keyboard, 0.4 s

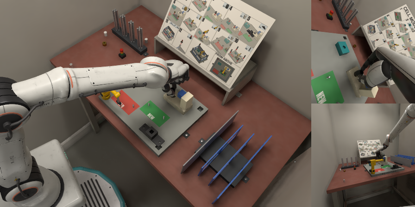R 75 863 611, 25 97 -6, 27 -1 96, 6, tips 21 48 176, 22 87 177, 10 64 89, -14 61 79, -31 59 72. Base. Camera 956, 0 85 53, 100 0 0

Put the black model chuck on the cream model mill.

> f2 s1 x6
